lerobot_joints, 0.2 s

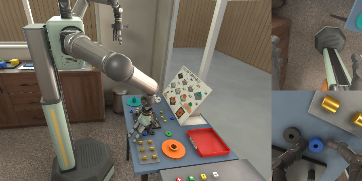R joints 88 70 -125 104 -55 -10 -77, 404 -427 18, -1 -1 -100, -94 -33 1, 38, tips 0 -28 145, 23 103 129, 0 27 146, -23 103 129. L joints 152 47 -129 123 -79 38 -115, 420 269 415, 0 0 -100, 0 -100 0, 126, tips 0 76 145, 23 -74 147, 0 -74 147, -23 -74 147. Torso joints 803. Base. Camera 91 -1064 696, 31 82 -48, 94 -34 4
{"right_j1.pos": 87.8, "right_j2.pos": 69.7, "right_j3.pos": -124.6, "right_j4.pos": 104.5, "right_j5.pos": -54.7, "right_j6.pos": -9.6, "right_j7.pos": -77.3, "right_grip.pos": 30, "right_thumb_x.pos": 0.0, "right_thumb_y.pos": -28.1, "right_thumb_z.pos": 144.7, "right_index_x.pos": 23.0, "right_index_y.pos": 102.7, "right_index_z.pos": 129.2, "right_middle_x.pos": 0.0, "right_middle_y.pos": 27.1, "right_middle_z.pos": 146.3, "right_ring_x.pos": -23.0, "right_ring_y.pos": 102.7, "right_ring_z.pos": 129.2, "left_j1.pos": 152.0, "left_j2.pos": 47.4, "left_j3.pos": -128.9, "left_j4.pos": 123.0, "left_j5.pos": -79.2, "left_j6.pos": 38.1, "left_j7.pos": -114.8, "left_grip.pos": 100, "left_thumb_x.pos": 0.0, "left_thumb_y.pos": 75.7, "left_thumb_z.pos": 144.9, "left_index_x.pos": 23.0, "left_index_y.pos": -74.0, "left_index_z.pos": 146.6, "left_middle_x.pos": 0.0, "left_middle_y.pos": -74.0, "left_middle_z.pos": 146.6, "left_ring_x.pos": -23.0, "left_ring_y.pos": -74.0, "left_ring_z.pos": 146.6, "t1.pos": 803.4, "forward.pos": 0.0, "left.pos": 0.0, "turn_left.pos": 0.0}

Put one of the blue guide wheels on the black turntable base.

{"right_j1.pos": 87.8, "right_j2.pos": 69.6, "right_j3.pos": -124.6, "right_j4.pos": 104.5, "right_j5.pos": -54.9, "right_j6.pos": -9.6, "right_j7.pos": -77.2, "right_grip.pos": 29, "right_thumb_x.pos": 0.0, "right_thumb_y.pos": -27.0, "right_thumb_z.pos": 144.6, "right_index_x.pos": 23.0, "right_index_y.pos": 103.0, "right_index_z.pos": 129.1, "right_middle_x.pos": 0.0, "right_middle_y.pos": 26.7, "right_middle_z.pos": 146.4, "right_ring_x.pos": -23.0, "right_ring_y.pos": 103.0, "right_ring_z.pos": 129.1, "left_j1.pos": 152.1, "left_j2.pos": 47.4, "left_j3.pos": -128.8, "left_j4.pos": 123.0, "left_j5.pos": -79.2, "left_j6.pos": 38.1, "left_j7.pos": -114.8, "left_grip.pos": 100, "left_thumb_x.pos": 0.0, "left_thumb_y.pos": 75.7, "left_thumb_z.pos": 144.9, "left_index_x.pos": 23.0, "left_index_y.pos": -74.0, "left_index_z.pos": 146.6, "left_middle_x.pos": 0.0, "left_middle_y.pos": -74.0, "left_middle_z.pos": 146.6, "left_ring_x.pos": -23.0, "left_ring_y.pos": -74.0, "left_ring_z.pos": 146.6, "t1.pos": 803.4, "forward.pos": -0.1, "left.pos": 0.1, "turn_left.pos": 0.0}
